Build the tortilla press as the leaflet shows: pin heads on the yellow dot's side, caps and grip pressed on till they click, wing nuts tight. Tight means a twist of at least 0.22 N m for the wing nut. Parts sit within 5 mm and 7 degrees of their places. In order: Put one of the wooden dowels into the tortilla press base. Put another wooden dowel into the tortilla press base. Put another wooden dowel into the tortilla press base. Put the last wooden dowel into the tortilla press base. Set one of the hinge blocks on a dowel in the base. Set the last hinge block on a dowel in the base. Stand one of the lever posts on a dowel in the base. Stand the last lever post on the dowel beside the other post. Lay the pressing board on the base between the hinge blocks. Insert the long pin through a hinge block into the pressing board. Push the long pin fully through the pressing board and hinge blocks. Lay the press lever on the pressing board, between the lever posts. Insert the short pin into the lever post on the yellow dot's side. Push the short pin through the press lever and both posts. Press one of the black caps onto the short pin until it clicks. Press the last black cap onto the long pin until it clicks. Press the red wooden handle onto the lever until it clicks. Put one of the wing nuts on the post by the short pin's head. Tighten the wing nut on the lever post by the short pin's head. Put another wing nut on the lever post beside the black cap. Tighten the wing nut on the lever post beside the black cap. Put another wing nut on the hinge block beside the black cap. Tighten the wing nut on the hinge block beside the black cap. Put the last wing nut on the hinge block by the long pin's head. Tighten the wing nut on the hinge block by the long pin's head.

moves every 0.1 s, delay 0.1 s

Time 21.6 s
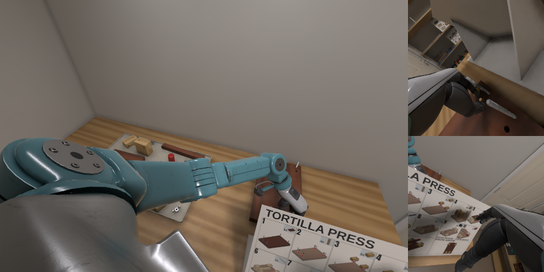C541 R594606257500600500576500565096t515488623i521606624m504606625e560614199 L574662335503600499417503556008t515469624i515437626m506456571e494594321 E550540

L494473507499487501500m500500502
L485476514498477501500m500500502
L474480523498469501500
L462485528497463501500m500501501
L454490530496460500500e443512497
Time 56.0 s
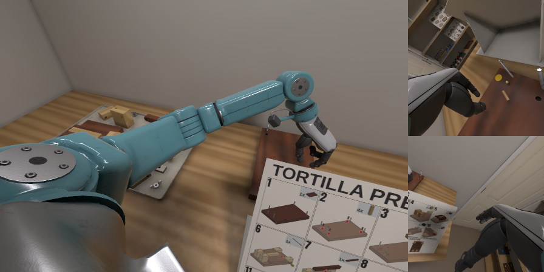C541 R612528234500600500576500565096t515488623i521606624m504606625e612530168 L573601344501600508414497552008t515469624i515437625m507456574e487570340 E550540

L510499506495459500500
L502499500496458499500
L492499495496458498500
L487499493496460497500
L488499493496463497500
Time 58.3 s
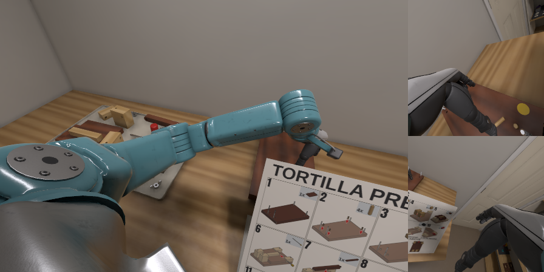C541 R612528234500600500576500565096t515488623i521606624m504606625e612530168 L571600342506600496424501435070t515512623i515399625m507456574e482579337 E550540

L499502499t500495501i500505500
L498503499t500489501i500510500
L498506498t500487501i500509500
L497508497t500489498i500505497
L496511496t500490492i500507489
L495512496t500488485i500511482
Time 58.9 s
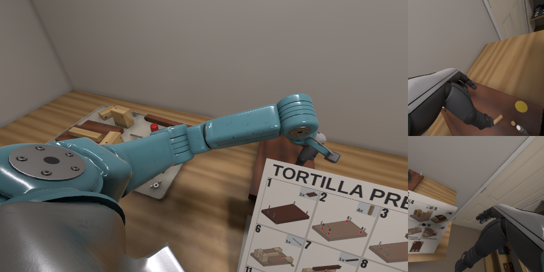C541 R612528234500600500576500565096t515488623i521606624m504606625e612530168 L570602341506600496424501435050t515498624i515411625m507456574e480580337 E550540

L495513496t501490485i501510485
L495512496t501489490i501510493
L495513496t501488495i501510498
L495513496i502512499
L495513496t501491500i501505500
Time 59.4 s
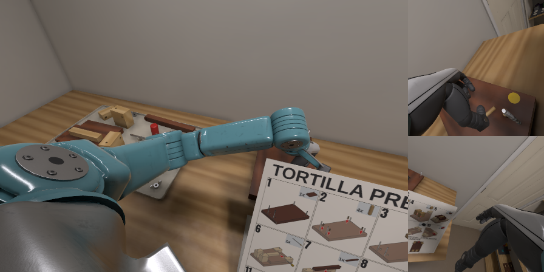C541 R612528234500600500576500565096t515488623i521606624m504606625e612530168 L567608339506600496424502435023t517480607i517428608m507456574e477584336 E550540

L496511496t501494500i501505500
L498508497t500495500i500503500
L499505498t499505499i500502499
L499502500t499502499i500504499m500500498
Lt501498500i500500501m499500500
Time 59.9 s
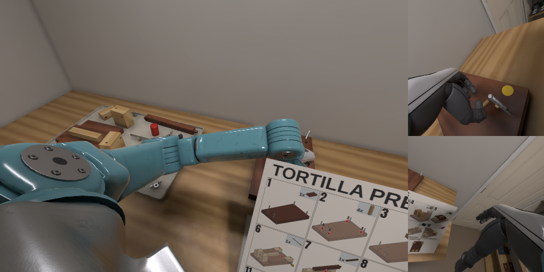C541 R612528234500600500576500565096t515488623i521606624m504606625e612530168 L566613338506600496424501435010t517471606i518437607m507456574e474586335 E550540

Lt501497501i500500501
Lt500501500m500500501
Lt500499500
L499502499t500498500
L498505499501500499500
L496507498
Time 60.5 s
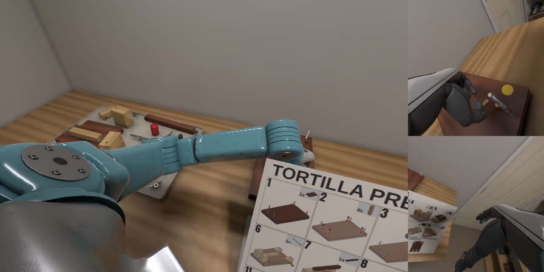C541 R612528234500600500576500565096t515488623i521606624m504606625e612530168 L565614337506600496424501435008t517470607i518437608m506456574e474586335 E550540

L494507496501500499500
L495507496
L498507498
L500506500
L500504500e499498502
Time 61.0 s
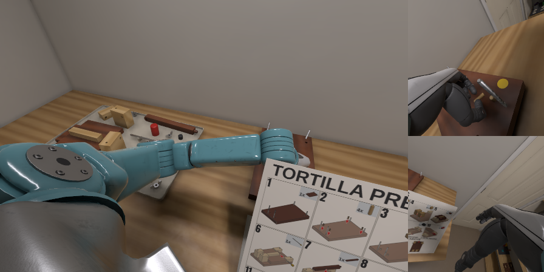C541 R612528234500600500576500565096t515488623i521606624m504606625e612530168 L563617336507600497424504435007t517469607i518437608m506456574e471588334 E550540

L500502500t500496500i500505500
hold
Lt500496500i501505500
Li501505500
Lt500498500i501505500
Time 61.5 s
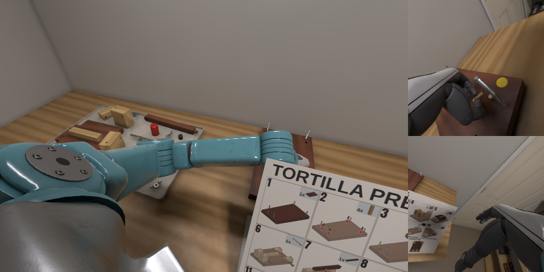C541 R612528234500600500576500565096t515488623i521606624m504606625e612529168 L563618336507600497424503435002t518466607i518442608m506456574e471588334 E550540

Lt500498500i500505500
Lt500501499i500501499
Lt500499498i500502498m500500498
Lt501497497i501503497m500500497
Lt501497498m500500497
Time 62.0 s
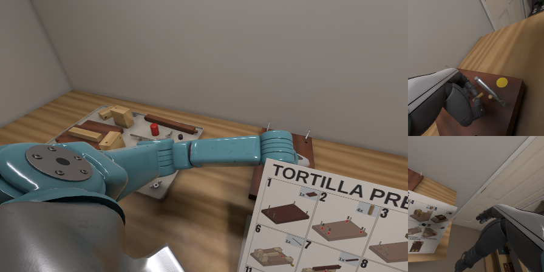C541 R612528234500600500576500565096t515488623i521606624m504606625e612529168 L563618336507600497424503435000t517465606i519446608m506456574e471588334 E550540

Lt501497499i501504499m500500497
Lm500500497
Lt500497499m500500497
Lt500496499i500504498m500500497
Lm500500497
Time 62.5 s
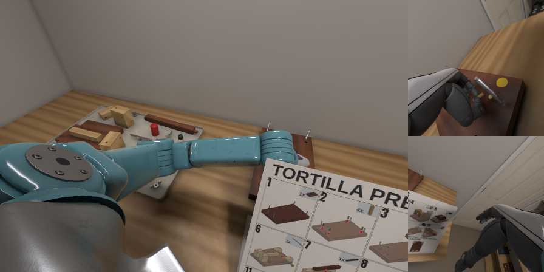C541 R612528234500600500576500565096t515488623i521606624m504606625e612529168 L563618336507600497424503435000t518464605i520447608m506456569e471588334 E550540

hold
Lm500500497
hold
hold
L500498500m500499499
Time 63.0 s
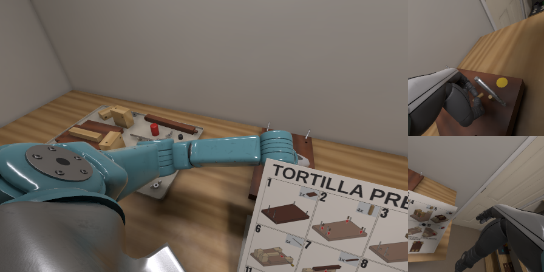C541 R612528234500600500576500565096t515488623i521606624m504606625e612529168 L563618336507600497424503435000t518464606i519447608m507456564e471588334 E550540

L500495500
L500492500
L501491501
L504491504
L507490506
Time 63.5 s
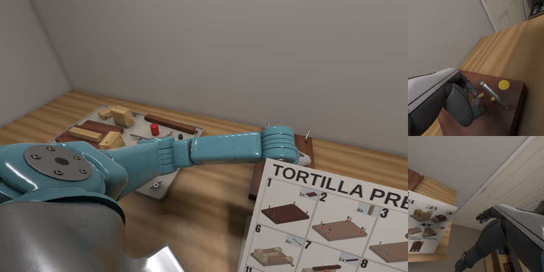C541 R612528234500600500576500565096t515488623i521606624m504606625e612529168 L564615336507600497424503435000t518464606i519447608m507455563e471587335 E550540

L507490506
L505490504
hold
L501498501
hold
